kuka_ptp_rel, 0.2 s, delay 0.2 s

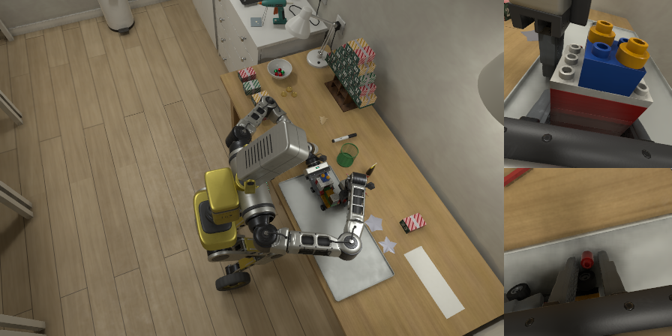R joints 91 24 -94 87 -89 87 -125, 477 -76 22, 0 0 -100, 15 -99 0, 28. L joints 63 50 -86 114 122 -19 122, 402 -10 41, 14 -94 -31, -99 -15 0, 64. Torso joints 230. Base. Camera -115 -569 1454, 14 46 -88, 97 -24 2

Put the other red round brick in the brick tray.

R: PTP_REL {A1 1.11, A2 0.15, A3 0.67, A4 0.16, A5 0.94, A6 1.17, A7 -0.01}
R: GRIP(26.3)
L: GRIP(53.4)
